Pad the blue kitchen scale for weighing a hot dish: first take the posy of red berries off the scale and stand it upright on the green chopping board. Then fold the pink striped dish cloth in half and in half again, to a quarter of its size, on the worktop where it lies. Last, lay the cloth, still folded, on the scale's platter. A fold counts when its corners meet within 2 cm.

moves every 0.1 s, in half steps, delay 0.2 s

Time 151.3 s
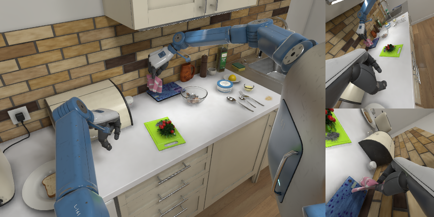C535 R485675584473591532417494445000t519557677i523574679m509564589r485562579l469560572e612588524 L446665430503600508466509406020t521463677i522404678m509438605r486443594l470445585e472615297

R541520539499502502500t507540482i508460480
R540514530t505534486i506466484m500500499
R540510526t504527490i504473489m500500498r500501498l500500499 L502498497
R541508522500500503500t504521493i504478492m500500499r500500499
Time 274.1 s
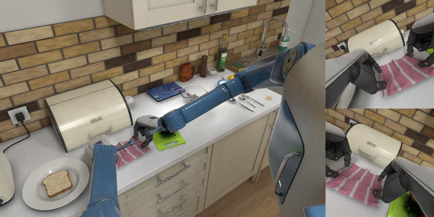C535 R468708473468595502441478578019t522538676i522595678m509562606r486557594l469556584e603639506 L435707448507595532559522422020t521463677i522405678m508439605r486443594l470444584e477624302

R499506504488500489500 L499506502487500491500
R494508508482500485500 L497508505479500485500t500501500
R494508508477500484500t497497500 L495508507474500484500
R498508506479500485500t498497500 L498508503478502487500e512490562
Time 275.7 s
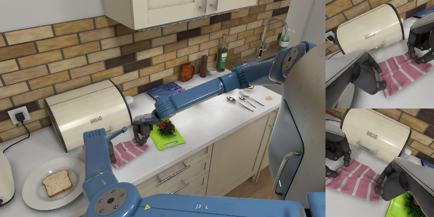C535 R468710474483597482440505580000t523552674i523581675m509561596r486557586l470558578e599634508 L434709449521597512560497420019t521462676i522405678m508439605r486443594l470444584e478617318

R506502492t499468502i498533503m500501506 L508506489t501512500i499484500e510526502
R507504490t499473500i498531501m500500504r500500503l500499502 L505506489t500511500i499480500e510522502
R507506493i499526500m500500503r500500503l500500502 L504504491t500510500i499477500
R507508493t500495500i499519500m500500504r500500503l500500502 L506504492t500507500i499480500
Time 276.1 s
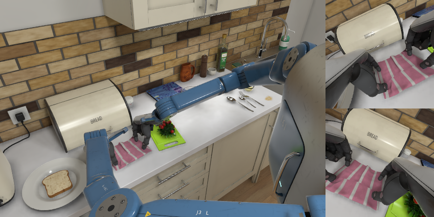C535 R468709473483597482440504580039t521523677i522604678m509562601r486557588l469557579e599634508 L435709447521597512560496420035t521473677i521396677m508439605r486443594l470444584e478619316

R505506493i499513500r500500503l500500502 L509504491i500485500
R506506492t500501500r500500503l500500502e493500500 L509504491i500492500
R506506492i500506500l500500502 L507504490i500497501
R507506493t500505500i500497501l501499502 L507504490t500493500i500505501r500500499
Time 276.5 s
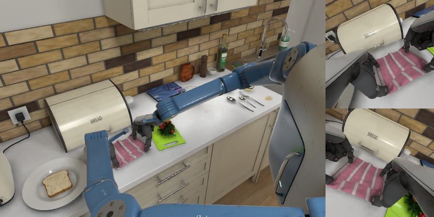C535 R469709472482597483440503580057t521514677i521623678m509562605r486557592l469556582e600635508 L436709446521597512560497420053t521482677i521376677m508439605r486443594l470444584e478621314

R507506493t501513499i501486500m500500497r500501497l501500499 L507504490t501483499i502518501m501500497r500500497l500500498
R509506491t502523498i502474499m500499495r500500496l501501496 L507504490t502471496i503533498m501500495r500500496l501500496
Rt502529495i502464496r500500496 Lt502467493i503539495r500500496l501499496
Rt501521496m500500495r500500496l501501497 Lt501476494i502527495m500500495r500500496l501499496
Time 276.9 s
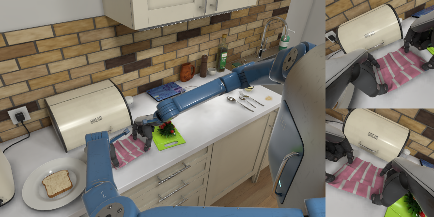C535 R470709471482597483440503580045t522524676i522620678m509562603r486557592l470556583e600634509 L437709446521597512560497420037t522470676i522384678m509439603r486443592l470444583e478621312

Rt500509499i500489499m500500495r500500496l501501497 Lt498523504i497484503m500500503r500500503l500500503
Rt499499502i499501502m500500496r499500496l500501497 Lt498535506i497472504m500501505r500500503l500501502
R502498497t499496502i499504502m500500496r499501496l500500497 Lt499532504i497469503m500499506l500501502
Rt499497502m500500496r500501496l500501497 Li499478501r499500503l500500502
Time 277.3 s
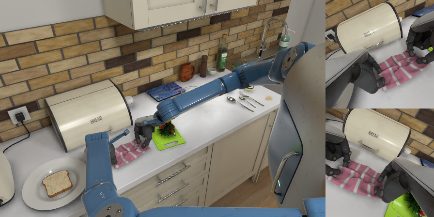C535 R470710470483597482440504580006t523548673i523589675m509561596r486557587l470558578e600634509 L437709445522597511560496420017t522460675i523406676m509439602r486443591l470444581e478621312

Ri499503501m500501497r500501497l500501497 Li499484500
Rt500499501i499504501m500502499r500502499l500500499 Lt500502500i499489500r500500502l500500502
Rt500499501m500501502r499502501l500499501
Ri499504502m500500504r500501502l501499503 L502504497i499496500
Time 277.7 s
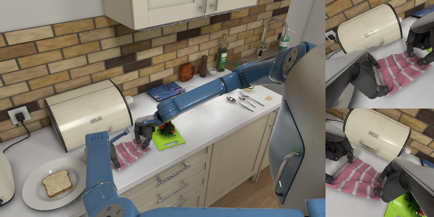C535 R470710470483597482440505580011t522544675i523591676m509562592r486558582l469559574e600634509 L437709445521597512560497420052t522482676i521380678m509438606r486443594l470444584e477621312

Rt500499501i499505502m500500504r500500503l501499503 Li499498500
R501502498m500500504r500499504l501499504 Lt500504500i500494500
Ri499504501m500500504r500499504 L502498494495500497500t500508500i500490500
R502500497m500500504r500499503l500499503 L503496492t500511500i500486499
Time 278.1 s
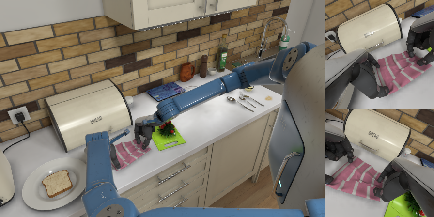C535 R470709470483597482440505580012t522543676i522591677m509562596r486559585l470557577e600634509 L437709445521597512560497420053t521483676i521379678m509438606r486443594l469444584e477621311

Rm500500504r500499502 L505496493t500511500i500485499
R504498498r500500502l501499502 L506496492t500511500i500486499
Rr500500502 L507496490t500511500i500487498
R502496497m500500501 L507496490t500510500i500489498
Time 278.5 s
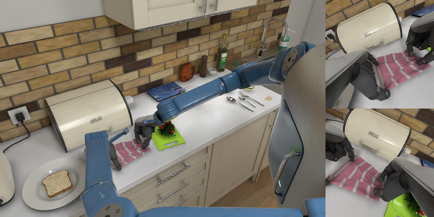C535 R470709470483597482440505580012t522543677i522591677m509562601r486557589l469556581e600634509 L437708444523597510560494420074t521496677i521362677m509438606r486443594l469444584e477620311

Rm500500502l500500501 L507496490i500499501
R502498497r500500501 L506496492i500507502
L507498490i500510502
L507498490i500506501
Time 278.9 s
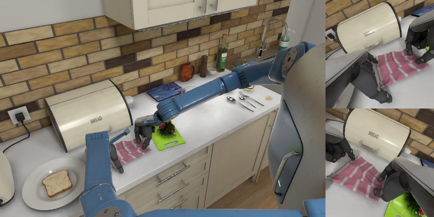C535 R470709470483597482440505580014t522543677i522594677m509561603r486558591l470555582e600634509 L438708443523597510560494420091t521507677i521352676m509438606r486443594l469444584e477620310

R504498498 L507498490
L509498491502500501500
R502498497 L509498491
R502498497 L507498490
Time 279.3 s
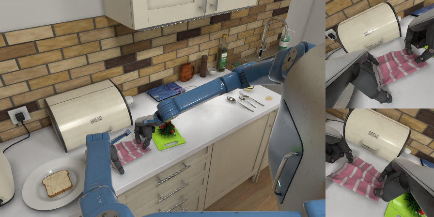C535 R471709470483597482440505580014t522542677i522594677m509561603r486558592l470556583e600634509 L439708441522597510560494420087t521507677i521360678m509438606r486443594l469444584e476620308

L506498492
R502498497 L506498492
hold
R503498495
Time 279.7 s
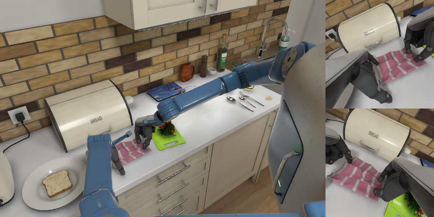C535 R471709469483597482440505580014t522542677i522595678m509562603r486558592l470556583e600634509 L440708440522597511560495420087t521508677i521360678m509438606r486443594l469444584e476620306

hold
hold
hold
hold
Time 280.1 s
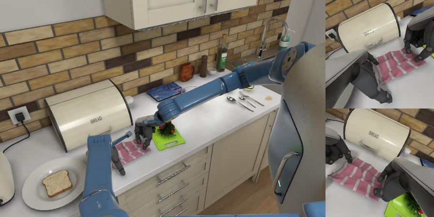C535 R471709469484597482440505580014t522542677i522595678m509562603r486558592l470556583e600634509 L440708440522597510560495420088t521508677i521359678m509438606r486443594l469444584e476621305

Li500499500
hold
L503496495
hold
Li500501500
hold
L503498500
hold
R502494497t500499500i500501500l500500501 L504492498t500497500i500503500
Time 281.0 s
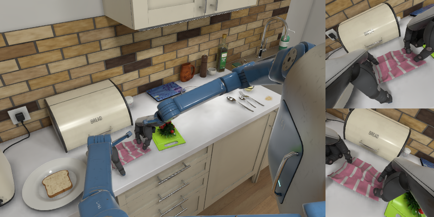C535 R471709469484597482440505580014t522542677i522595678m509562603r486558592l470556583e600634509 L440708440522597510560495420087t521508677i521360678m509438606r486443594l469444584e476621305

R502482497t499491501i499508501m499500501r500500501 L502482497t500493500i500507500
R501470498t499481501i499516501m499500502r500500502l500500501 L501470496t500491500i500509500
R501464498t500478500i500518500l501500501 L500464497t500490500i500510500
R504460498 L498458499t500490500i500510500e494480505
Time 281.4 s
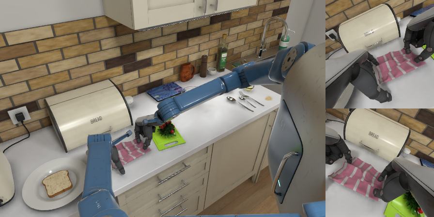C535 R471707469483597482440505580023t521537677i521600678m509562604r486558592l469555584e600634509 L440707440522597510560495420079t521502677i521366678m509438606r486443594l469444584e476620305

R510450500 L490452500t500490500i500510500e493474510
R515440503 L482442502502500501500t500489500i500510500e491470509
R518432505 L476434503t500496500i500505500
R518432505502500501500 L477436501t500497500i500504500
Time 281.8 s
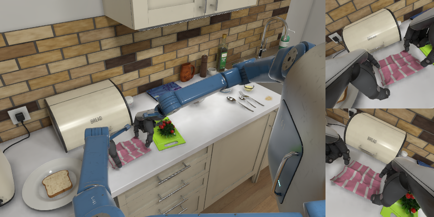C535 R472699470483597482440505580049t521518677i522615678m508562605r486558594l470555584e601630511 L439698440522597511560495420059t521489677i521380678m509438606r486443594l469444584e474616304

R517440504 L480444501t500499500
R513458499 L487460501t500488499i501512499m500500497r500500497l501500498
R507478500 L494480501t500499500i500501500m499500500r499500500l501500500
L498492499502500501500t500501500i500497500m500500501r500500501
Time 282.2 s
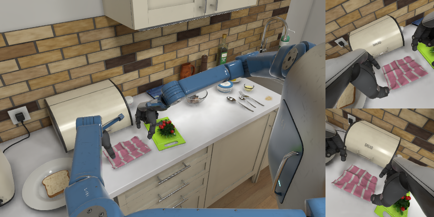C535 R475687471482597483441503580049t521518677i522615678m508562605r486558594l470555584e603623515 L434687441522597511560496420051t522484677i521385678m509438605r486443594l469444584e472610304

hold
hold
hold
hold
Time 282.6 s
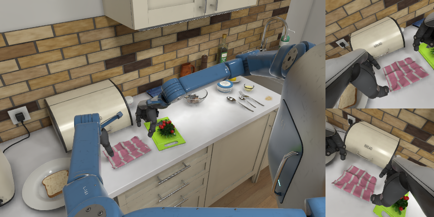C535 R476686471483597483440504580049t521518677i522615678m508562605r486558594l470555584e603621515 L433685441521597512560497420050t522482677i522385678m509438606r486443594l470444584e471609304

R502496497 L502498497
hold
R501496496 L502498497
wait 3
R490514500507500505500t500505500i500497500 L504512508505500503500t500496500i500503500
R479532502513500509500t500509500i500494500 L503528520511500508500t500493500i500506500
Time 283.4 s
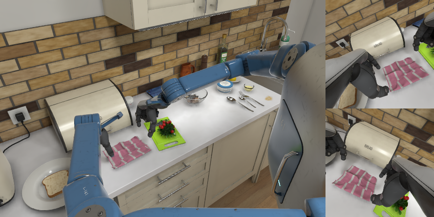C535 R476685471483597483440504580049t521518677i522615678m508562605r486558594l470555584e603621515 L433685441521597512560497420050t522482677i522385678m509438606r486443594l470444584e471609304

R468548504518500513500t500511500i500491500e482548477 L507546529516500511500t500490500i500509500e516540516
R464550506520500517500t500511500i500490500 L504550532520500514500t500489500i500510500
R464552506522500518500t500509500i500489500 L507550535521500515500t500490500i500510500
R471552504520500517500t500503500i500495500 L507548532520500514500t500499500i500503500r500500499
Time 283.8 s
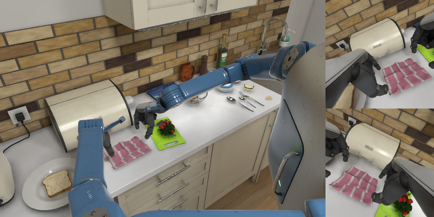C535 R471691472478597489440495580037t521526677i522609678m508562605r486558594l470555584e601627513 L433690445517597518560504420040t522476677i522391678m509438606r486443594l470444584e473613305

R482544502t500503500i500495500 L507542522515500510500t500487497i501514497m500500497r500500497l500500498
R493538500507502505500t500504499i500496499 L503536510510498507500t500499500i500502500m499500500r499500500l500500501
R498530499t501515497i501485497m500500497r500500497l500501498 L503532502505498503500t499498501i499501501r500500501l500500501
R501528498t500500499i499498500m500500501r500499500l500500501 L503528500t501491499i501508499m500500499r500500499l500500499
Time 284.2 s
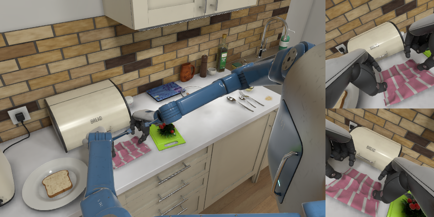C535 R464701474470595500441481578025t521534677i522600678m508561605r486558594l470555584e599636508 L433700452509595529558518421025t522466676i522402677m509438605r486443593l470444584e477623307

R501522498t500505499i500495499m500501500r500500499l500500499 L504522498t500501500i499499500m500500501r500500501l501500500
R501516498t499493501i499506501m500501502r500500502l500500501 L504514498t500503500i499497500m500500501r500500501l500500501
Rt500495501 L502508497i499495501r500500501
Ri499504501
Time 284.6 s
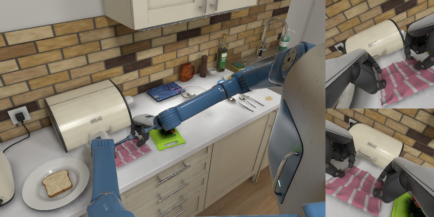C535 R464707474469595502442480579015t522541675i522593677m509561604r486557593l470556584e599639505 L433707453508595530558520421014t522459676i523408677m509438604r486443593l470444584e480627308

R502502497t500494502 Lt500502501
Rt499494501 Ll501500500
Rt499493501
R507502490t499492501 L510502490t499503501
